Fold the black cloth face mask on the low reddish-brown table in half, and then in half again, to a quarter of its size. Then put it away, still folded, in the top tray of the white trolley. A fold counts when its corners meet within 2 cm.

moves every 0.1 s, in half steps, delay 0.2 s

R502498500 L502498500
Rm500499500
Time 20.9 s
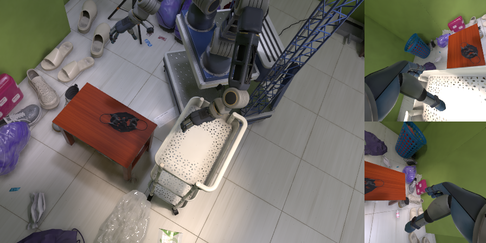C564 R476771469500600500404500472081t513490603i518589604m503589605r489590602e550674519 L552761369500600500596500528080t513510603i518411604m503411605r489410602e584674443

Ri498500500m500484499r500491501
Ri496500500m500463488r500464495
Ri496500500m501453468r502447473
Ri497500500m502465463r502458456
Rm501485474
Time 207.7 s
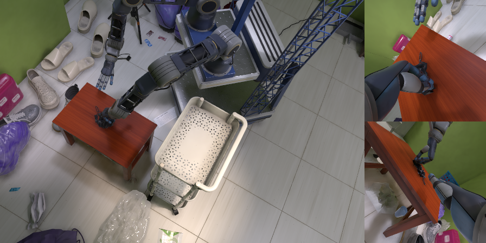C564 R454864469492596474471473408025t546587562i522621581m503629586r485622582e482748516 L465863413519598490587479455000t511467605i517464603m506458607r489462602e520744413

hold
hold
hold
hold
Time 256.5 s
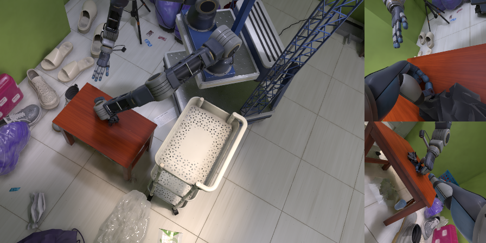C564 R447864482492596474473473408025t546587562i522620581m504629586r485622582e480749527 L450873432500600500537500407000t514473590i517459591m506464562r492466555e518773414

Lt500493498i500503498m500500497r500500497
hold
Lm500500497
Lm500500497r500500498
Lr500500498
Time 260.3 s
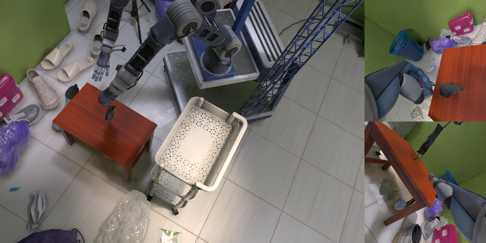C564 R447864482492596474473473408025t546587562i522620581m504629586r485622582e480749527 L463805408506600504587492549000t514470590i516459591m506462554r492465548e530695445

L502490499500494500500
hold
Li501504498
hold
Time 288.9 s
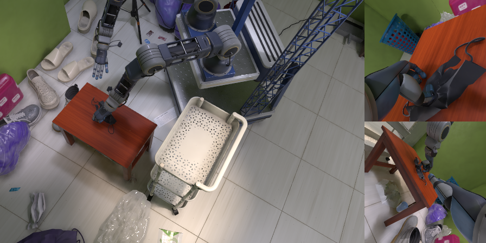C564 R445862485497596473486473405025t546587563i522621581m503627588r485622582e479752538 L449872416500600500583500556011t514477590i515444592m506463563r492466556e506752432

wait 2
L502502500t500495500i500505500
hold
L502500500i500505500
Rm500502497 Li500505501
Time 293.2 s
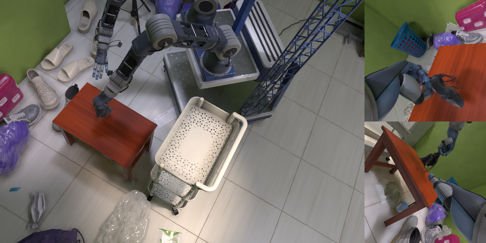C564 R445862485497596473486473405025t546587563i522621581m503627588r485622582e479752538 L452835417500600500583500556000t514471590i518461591m506463554r492464548e514718440

hold
hold
hold
hold
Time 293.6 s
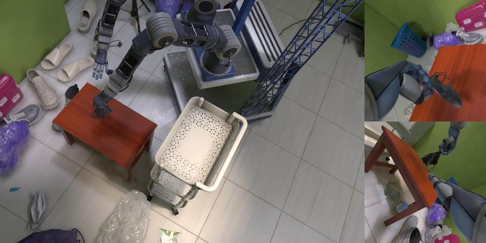C564 R445862485497596473486473405025t546587563i522621581m503627588r485622582e479752538 L452835417500600500583500556000t514471590i518461591m506463554r492464548e514717440

hold
hold
hold
hold
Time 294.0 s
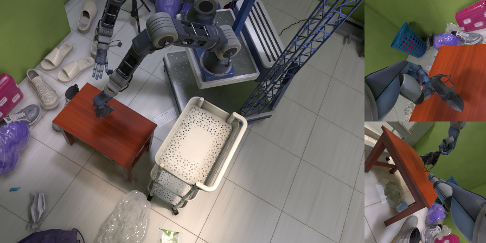C564 R445862485497596473486473405025t546587563i522621581m503628588r485622582e479752538 L452835417500600500583500556000t514471590i518461591m506463554r492464548e514717440

hold
Rm500501498
hold
Rm500502497
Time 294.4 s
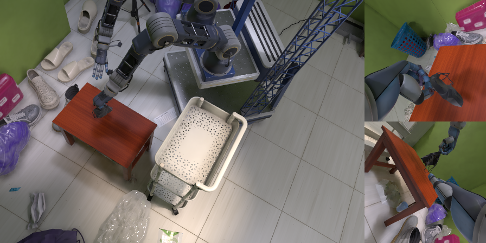C564 R445862485497596473486473405025t546587563i522621581m503627588r485622582e479752538 L452835417500600500583500556000t514471590i518461591m506463554r492464548e514717440

Rm500502497
hold
hold
hold
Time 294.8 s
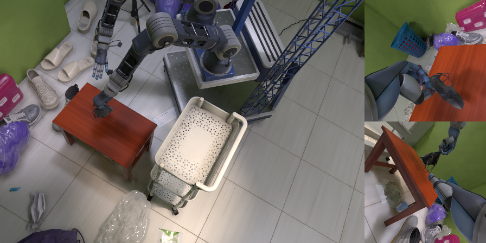C564 R445862485497596473486473405024t546587563i522621581m503626589r485622582e479752538 L452835417500600500583500556000t514471590i518461591m506463554r492464548e514717440

hold
hold
hold
hold
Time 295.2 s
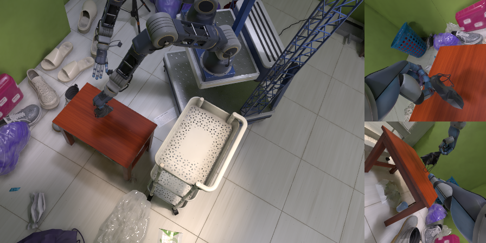C564 R445862485497596473486473405024t546587563i522621581m503626589r485622582e479752538 L452835417500600500583500556000t514471590i518461591m506463554r492464548e514717440

hold
hold
hold
hold
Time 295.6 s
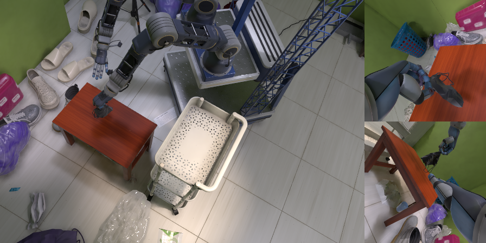C564 R445862485497596473486473405024t546587563i522621581m503626589r485622582e479752538 L452835417500600500583500556000t514471590i518461591m506463554r492464548e514717440

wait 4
L500508500
L502522500e495520486
L502532500500498500500e492530482
L502538500e490534483
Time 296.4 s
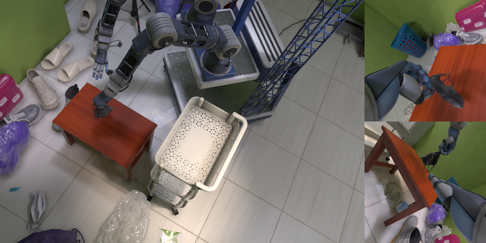C564 R445862485497596473486473405024t546587563i522621581m503626589r485622582e479752538 L452836417500600500583500556000t514471590i518461591m506463554r492464548e514719439

L501540504e486536490
L498538508502498500500e484536496
L494528515502496500500e483528510
L491520520500494500500e482522522
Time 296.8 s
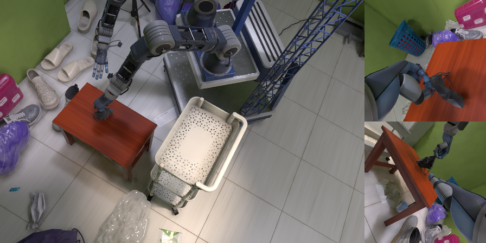C564 R445862485497596473486473405024t546587563i522621581m503626589r485622582e479752539 L452845418500600500582500557000t514471590i518461591m506463554r492464548e511727436

L490518522498492500500e481520526
L492518523500492500500e483518529
L492516523500492502500e485516529
R502498500 L492518525500490500500e484520531
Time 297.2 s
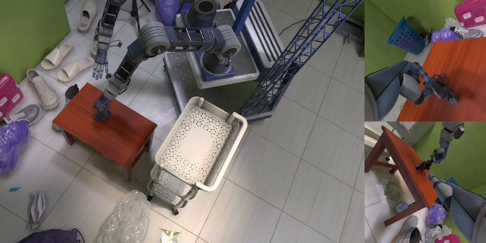C564 R445862485497596473486473405024t546587563i522621581m503627589r485622582e479752538 L450850422500600500579500561000t514471590i518461591m506463554r492464548e507731442

L496518526500486500500
L498518524500484500500
L499518522500484500500
L501520523498484500500
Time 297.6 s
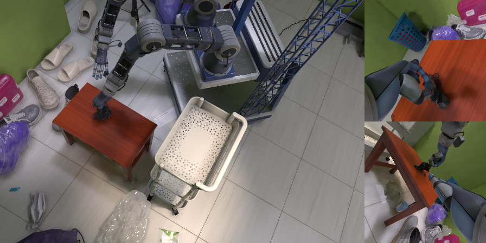C564 R445862485496596473486473405024t546587563i522621581m503627589r485622582e479752539 L448854428500600501573500568000t514471590i518461591m506463554r492464548e504735449

L500514518498488500500
L501510515500492500500
hold
L501500502500498500500
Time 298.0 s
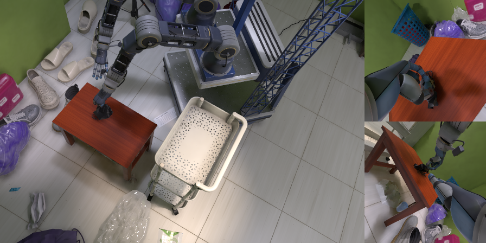C564 R445862485497596473486473405024t546587563i522621581m503627588r485622582e479752539 L448858432500600500566500575000t514470590i518461591m506463554r492464548e502739455

hold
hold
L500498500
hold
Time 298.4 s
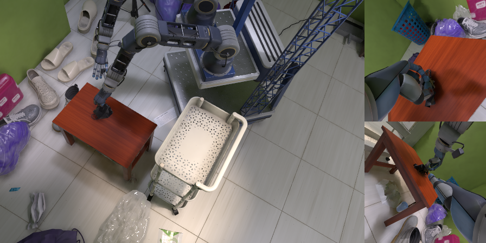C564 R445862485497596473486473405024t546587563i522621581m503627588r485622582e479752539 L448859433501600500564500576000t514470590i518461591m506463554r492464548e501739455

hold
hold
L498480489
L497462477500498502500
L496446466500496502500
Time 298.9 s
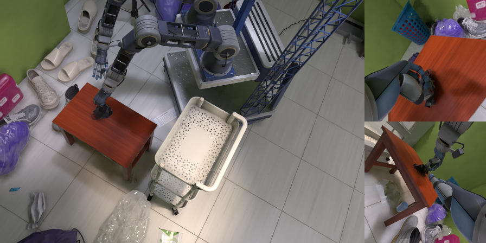C564 R445862485497596473486473405025t546587563i522621581m503627588r485622582e479752539 L448858432500600500565500576000t514470590i518461591m506463554r492464548e502738455

Rm500502497 L496438458
L495438452500496500500
L496444450
L493458445500496500500
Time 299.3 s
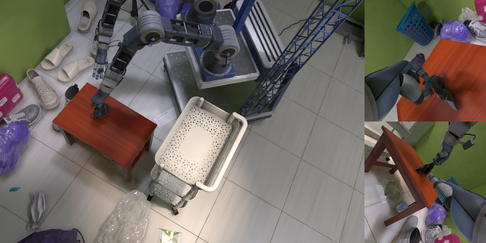C564 R445862485497596473486473405024t546587563i522621581m503627588r485622582e479752539 L447845423500600500562500578000t514470590i518461591m506463554r492464548e505729453

L490472440500496500500
L488478438500496500500
L489480436500496500500
L491490442500496500500
